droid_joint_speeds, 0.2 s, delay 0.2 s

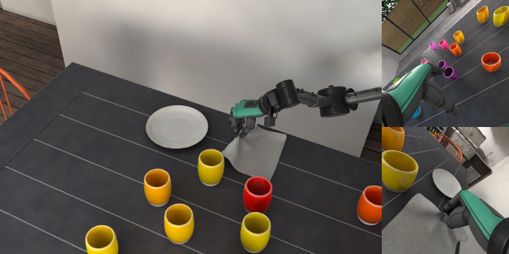R joints 20 53 41 102 12 -105 50, 409 -686 816, 1 -10 -100, 8 -99 10, 0, tips 15 36 124, 21 51 126, 4 51 126, -13 47 121, -28 49 109. L joints 130 8 -66 107 78 -115 93, 423 -80 1000, 0 0 -100, -100 0 0, 96, tips 15 12 123, 21 -106 124, 4 -106 125, -13 -107 122, -28 -104 102. Torso joints 82. Camera 1415 -343 1858, -64 -32 -69, -45 89 0

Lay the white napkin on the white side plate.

[0.09, 0.18, -0.06, -0.57, -0.09, 0.67, -0.14, 1.00, 0.000, 0.000, 0.000, 0.000, 0.000, 0.000, 0.000, 0.000, 0.000, 0.000, 0.000, 0.000, 0.000, 0.000, 0.000, 0.00, 0.00, 0.00, 0.00, 0.00, 0.00, 0.00, 0.00, 0.000, 0.000, 0.000, 0.000, 0.000, 0.000, 0.000, 0.000, 0.000, 0.000, 0.000, 0.000, 0.000, 0.000, 0.000, 0.000]
